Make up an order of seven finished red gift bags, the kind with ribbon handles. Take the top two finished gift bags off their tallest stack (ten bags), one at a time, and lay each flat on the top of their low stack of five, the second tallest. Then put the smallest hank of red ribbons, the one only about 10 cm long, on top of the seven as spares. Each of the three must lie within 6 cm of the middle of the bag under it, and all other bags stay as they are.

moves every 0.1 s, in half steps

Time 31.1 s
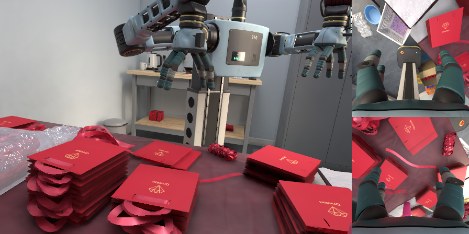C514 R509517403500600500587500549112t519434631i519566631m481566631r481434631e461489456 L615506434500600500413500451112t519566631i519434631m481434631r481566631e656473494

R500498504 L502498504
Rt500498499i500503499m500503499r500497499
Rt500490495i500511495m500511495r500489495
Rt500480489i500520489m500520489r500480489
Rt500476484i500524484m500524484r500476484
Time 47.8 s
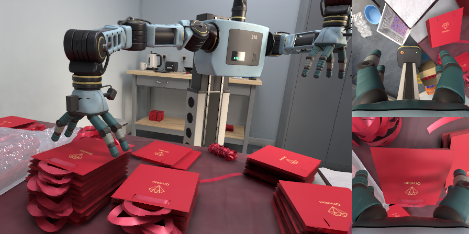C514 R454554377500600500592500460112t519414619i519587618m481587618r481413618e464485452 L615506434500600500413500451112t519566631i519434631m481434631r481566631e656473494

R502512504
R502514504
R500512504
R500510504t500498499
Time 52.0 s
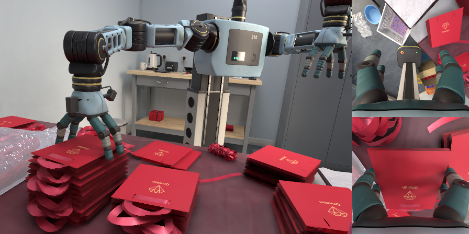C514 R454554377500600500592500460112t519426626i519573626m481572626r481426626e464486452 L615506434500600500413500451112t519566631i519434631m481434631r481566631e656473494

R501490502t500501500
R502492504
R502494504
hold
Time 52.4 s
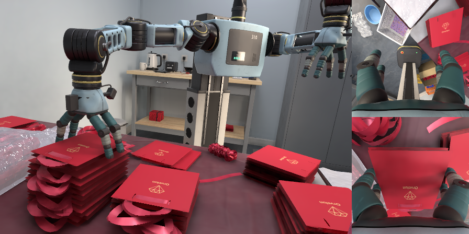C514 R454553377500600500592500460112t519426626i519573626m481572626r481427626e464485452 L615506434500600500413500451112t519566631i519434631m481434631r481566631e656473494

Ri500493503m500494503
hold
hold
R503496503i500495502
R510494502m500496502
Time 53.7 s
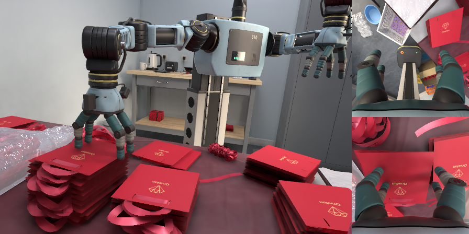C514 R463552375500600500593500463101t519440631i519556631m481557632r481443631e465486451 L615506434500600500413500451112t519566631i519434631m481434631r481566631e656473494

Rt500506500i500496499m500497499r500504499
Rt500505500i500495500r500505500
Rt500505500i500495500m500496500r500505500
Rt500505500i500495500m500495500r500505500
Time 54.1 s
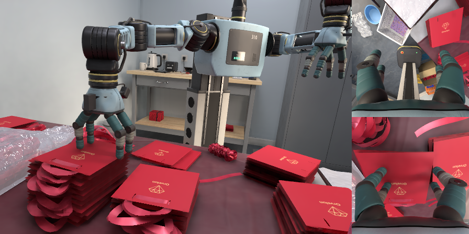C514 R463552375500600500593500463091t519445631i519552631m481554631r481448631e465486451 L615506434500600500413500451112t519566631i519434631m481434631r481566631e656473494

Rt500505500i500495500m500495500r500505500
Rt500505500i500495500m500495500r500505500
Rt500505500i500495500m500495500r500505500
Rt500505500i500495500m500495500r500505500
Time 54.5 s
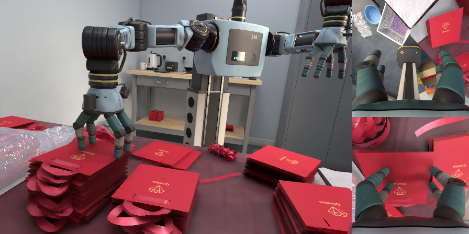C514 R463552375500600500593500463078t519452631i519546631m481547631r481454631e465486451 L615506434500600500413500451112t519566631i519434631m481434631r481566631e656473494

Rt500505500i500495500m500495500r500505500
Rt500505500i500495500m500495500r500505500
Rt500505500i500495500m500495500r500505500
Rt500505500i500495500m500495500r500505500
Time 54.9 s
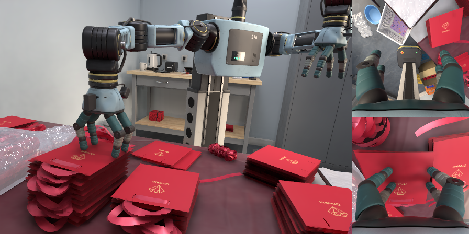C514 R463552375500600500593500463066t519458631i519540631m481542631r481459631e465486451 L615506434500600500413500451112t519566631i519434631m481434631r481566631e656473494

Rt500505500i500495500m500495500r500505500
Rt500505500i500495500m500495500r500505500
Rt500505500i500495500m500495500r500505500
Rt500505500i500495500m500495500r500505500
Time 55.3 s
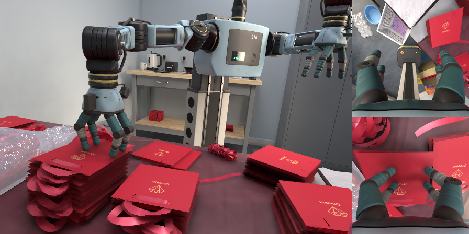C514 R463552375500600500593500463055t519464631i519535631m481537631r481465631e465486451 L615506434500600500413500451112t519566631i519434631m481434631r481566631e656473494

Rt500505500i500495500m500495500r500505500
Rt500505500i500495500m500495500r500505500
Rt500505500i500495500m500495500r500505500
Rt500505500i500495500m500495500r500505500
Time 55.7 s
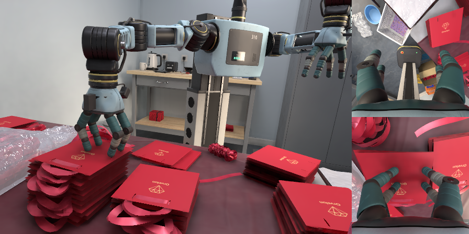C514 R463552375500600500593500463044t519470631i519530631m481531631r481470631e465486451 L615506434500600500413500451112t519566631i519434631m481434631r481566631e656473494

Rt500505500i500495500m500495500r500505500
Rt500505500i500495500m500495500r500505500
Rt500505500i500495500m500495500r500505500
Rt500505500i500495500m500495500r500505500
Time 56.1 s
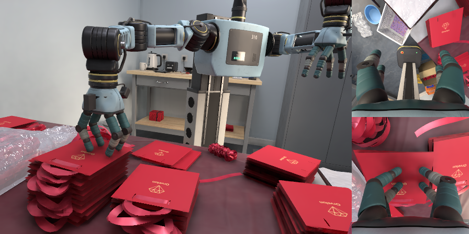C514 R463552375500600500593500463032t519476631i519524631m481526631r481476631e465486451 L615506434500600500413500451112t519566631i519434631m481434631r481566631e656473494

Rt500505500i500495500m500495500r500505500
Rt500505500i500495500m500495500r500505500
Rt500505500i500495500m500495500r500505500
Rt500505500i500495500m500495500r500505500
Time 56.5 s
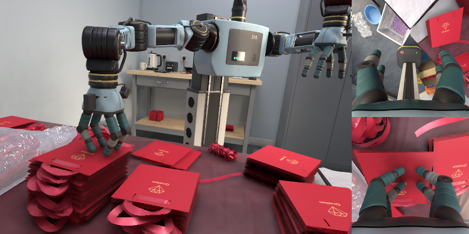C514 R463552375500600500593500463022t519482631i519519631m481521631r481481631e465486451 L615506434500600500413500451112t519566631i519434631m481434631r481566631e656473494

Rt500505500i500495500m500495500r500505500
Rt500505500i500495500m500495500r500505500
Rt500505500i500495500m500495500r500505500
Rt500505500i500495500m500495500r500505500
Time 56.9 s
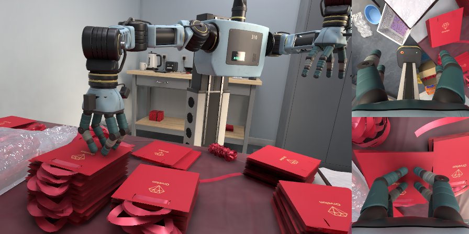C514 R463552375500600500593500463008t519488631i519513631m481514631r481487631e465486451 L615506434500600500413500451112t519566631i519434631m481434631r481566631e656473494

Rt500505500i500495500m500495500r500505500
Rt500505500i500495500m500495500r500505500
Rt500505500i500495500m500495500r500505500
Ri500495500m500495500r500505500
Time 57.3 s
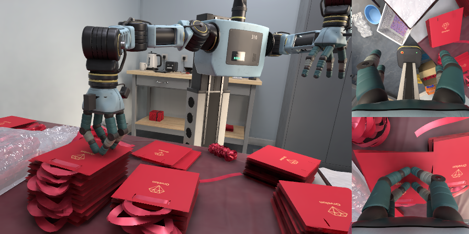C514 R463552375500600500593500463000t519493631i519508631m481510631r481492631e465486451 L615506434500600500413500451112t519566631i519434631m481434631r481566631e656473494

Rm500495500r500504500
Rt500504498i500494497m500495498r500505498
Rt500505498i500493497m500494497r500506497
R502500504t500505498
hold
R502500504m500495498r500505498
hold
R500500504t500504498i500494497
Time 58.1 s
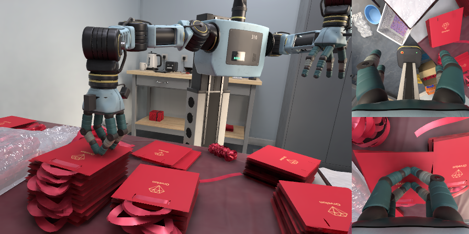C514 R463552375500600500593500463000t519495631i519507631m481507631r481494631e465486451 L615506434500600500413500451112t519566631i519434631m481434631r481566631e656473494

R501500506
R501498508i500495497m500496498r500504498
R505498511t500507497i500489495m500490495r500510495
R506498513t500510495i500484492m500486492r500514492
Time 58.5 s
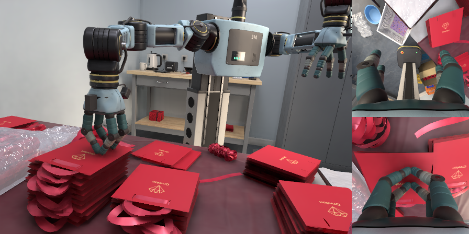C514 R463552376500600500593500464000t519495631i519507631m481506631r481495631e464485452 L615506434500600500413500451112t519566631i519434631m481434631r481566631e656473494

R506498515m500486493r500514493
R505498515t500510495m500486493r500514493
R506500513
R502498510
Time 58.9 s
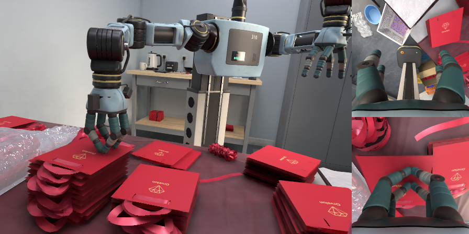C514 R464552378500600500593500463000t519496631i519506631m481506630r481495630e463484453 L615506434500600500413500451112t519566631i519434631m481434631r481566631e656473494

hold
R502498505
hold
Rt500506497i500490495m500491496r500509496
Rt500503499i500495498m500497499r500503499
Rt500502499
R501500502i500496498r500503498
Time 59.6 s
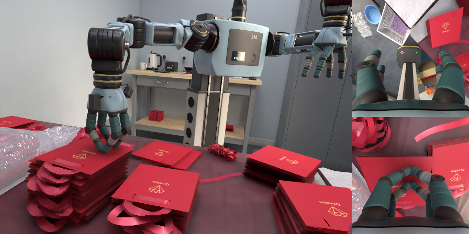C514 R464552378500600500593500463000t519495631i519507631m481507631r481494631e462483454 L615506434500600500413500451112t519566631i519434631m481434631r481566631e656473494

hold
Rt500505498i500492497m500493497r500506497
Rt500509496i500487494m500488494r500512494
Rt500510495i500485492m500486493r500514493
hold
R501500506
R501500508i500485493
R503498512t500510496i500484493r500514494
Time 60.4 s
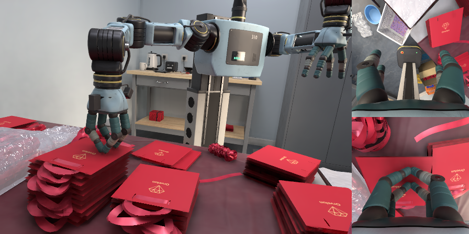C514 R464552378500600500593500463000t519496630i519506631m481506630r481495630e462483454 L615506434500600500413500451112t519566631i519434631m481434631r481566631e656473494

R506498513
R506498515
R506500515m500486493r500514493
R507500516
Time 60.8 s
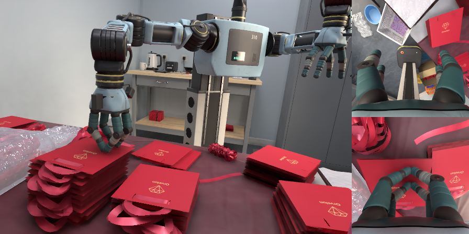C514 R465552380500600500593500464000t519496631i519506631m481506630r481495631e461481455 L615506434500600500413500451112t519566631i519434631m481434631r481566631e656473494

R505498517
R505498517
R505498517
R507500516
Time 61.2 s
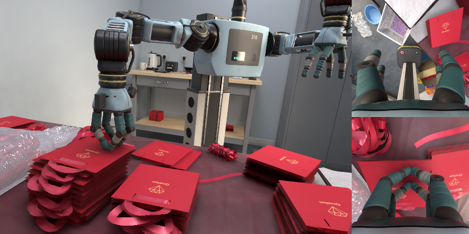C514 R466552382500600500593500464000t519496631i519506631m481506630r481495631e460479457 L615506434500600500413500451112t519566631i519434631m481434631r481566631e656473494

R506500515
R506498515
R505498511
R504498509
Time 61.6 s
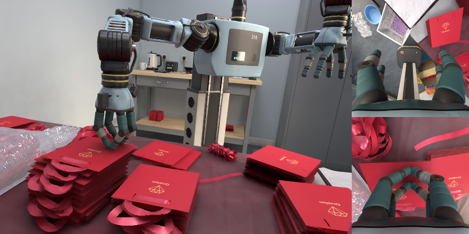C514 R467552384500600500593500463000t519496631i519506631m481506630r481495631e459477458 L615506434500600500413500451112t519566631i519434631m481434631r481566631e656473494

hold
hold
hold
R501494502t500508496i500486494m500488495r500512494
R499488503t500484504i500511503m500512504r500487504
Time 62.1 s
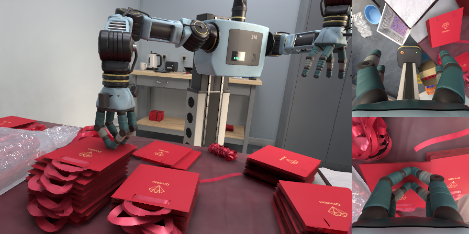C514 R467552385500600500593500464000t519495631i519506631m481506631r481495631e459477458 L615506434500600500413500451112t519566631i519434631m481434631r481566631e656473494

R498488501t500443501i500556501m500552502r500443501
R498490501t500422489i500580487m500572492r500419487
R495494498t500432479i500567484m500565486r500433484
R489496496t500463481i500542481m500544482r500458481
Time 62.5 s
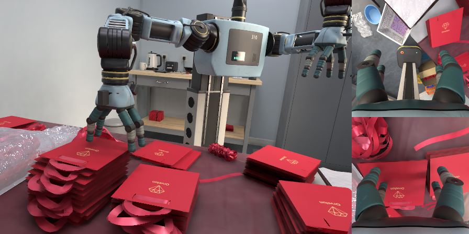C514 R467551384500600500593500463112t519423625i519572628m481567630r481429628e459477458 L615506434500600500413500451112t519566631i519434631m481434631r481566631e656473494

R485498491500498500500t500487491i500518489r500482489
R482498488r500492495
R481498487t500499500i500502498
R479498487498498501500
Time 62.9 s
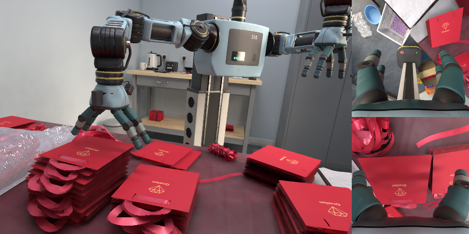C514 R464551382500600501593500464112t519410617i519589618m481588618r481411617e460479457 L615506434500600500413500451112t519566631i519434631m481434631r481566631e656473494

R477498488t500501501m500501499
R476498486498498501500t500501500
R476498486
R480498489500498500500
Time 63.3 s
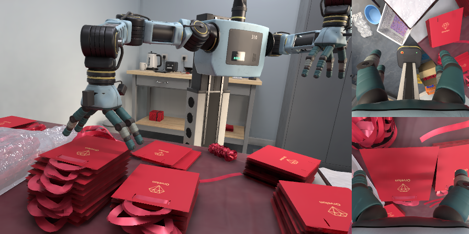C514 R460551379500600500594500465112t519411617i519588617m481589617r481411617e461481455 L615506434500600500413500451112t519566631i519434631m481434631r481566631e656473494

R482498493
R486498493
R488498497499498503500
R493498499
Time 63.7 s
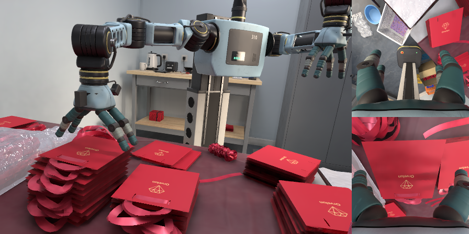C514 R457551378500600500594500466112t519412618i519589617m481589617r481411617e463484453 L615506434500600500413500451112t519566631i519434631m481434631r481566631e656473495

hold
hold
R499498503500500500500
hold
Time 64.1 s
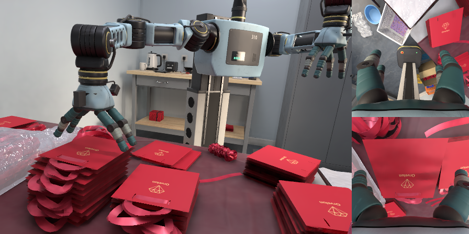C514 R457551377500600500594501467112t519412618i519589617m481589617r481411617e463484453 L615506434500600500413500451112t519566631i519434631m481434631r481566631e656473495

hold
R501496502
hold
hold
R498502505
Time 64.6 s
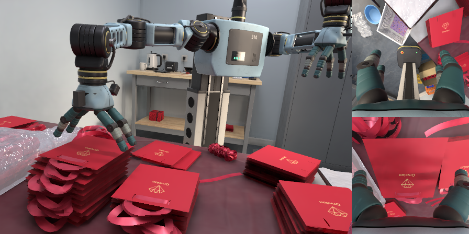C514 R457551377500600500594500467112t519412618i519589617m481589617r481411617e463484453 L615506434500600500413500451112t519566631i519434631m481434631r481566631e656473494

R494506507
R492512508
R492516508
R494520507
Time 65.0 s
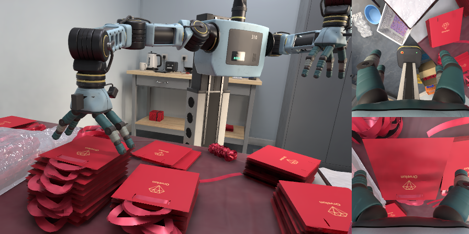C514 R455553378500600500594500467112t519412618i519589617m481589617r481411617e463484453 L615506434500600500413500451112t519566631i519434631m481434631r481566631e656473494

R496522506
R499518503
R500514504
R502510504
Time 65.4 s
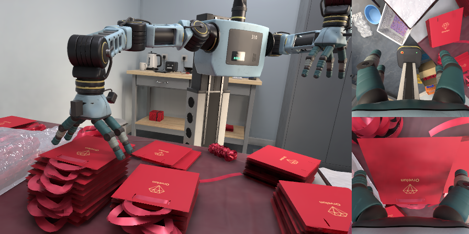C514 R455556378500600500594500467112t519412618i519589617m481589617r481411617e463485453 L615506434500600500413500451112t519566631i519434631m481434631r481566631e656473494

R502506504
hold
hold
hold
Rt500507504i500493504m500494504r500505503
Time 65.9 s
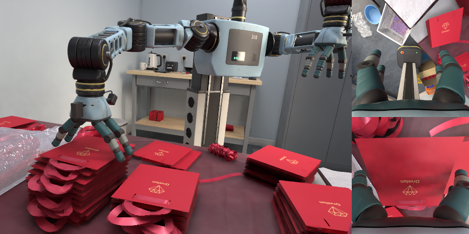C514 R455557378500600501594500467112t519412618i519588617m481589617r481411617e464486453 L615506434500600500413500451112t519566631i519434631m481434631r481566631e656473494

Rt500513508i500487508m500488507r500511506
Rt500513508i500487508m500488507r500511506
Rt500502501i500499500m500494504r500511506
Rt500500499i500499500m500500499r500499499
Rt500502501i500494503m500496502r500502501
Rt500506503i500489506m500491505r500506503
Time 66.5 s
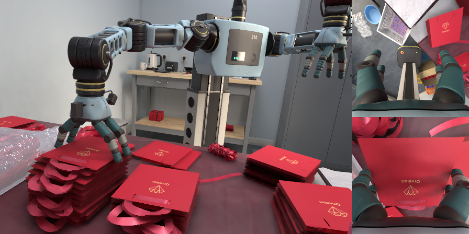C514 R455557378500600500594500467112t519419622i519581621m481581621r481419622e464486453 L615506434500600500413500451112t519566631i519434631m481434631r481566631e656473494

hold
Rt500508504i500489506m500490505r500510505
Rr500509505
hold
R501498506
R501496506
R502496510
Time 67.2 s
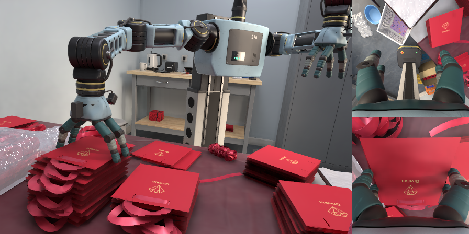C514 R455557378500600500594500467112t519423623i519578624m481578623r481422624e463485453 L615506434500600500413500451112t519566631i519434631m481434631r481566631e656473494

R506494513
R508494518
R510494522
R509496525i500494503
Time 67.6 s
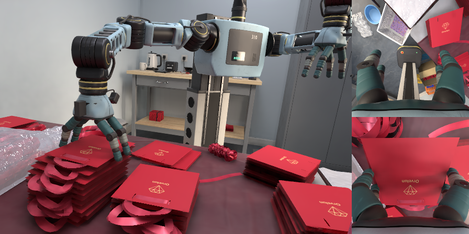C514 R456557380500600500594501467112t519424624i519576624m481576624r481423624e462483455 L615506434500600500413500451112t519566631i519434631m481434631r481566631e656473494

R508496523t500504502
R507496521t500504502
R507498516i500495502r500504502
hold
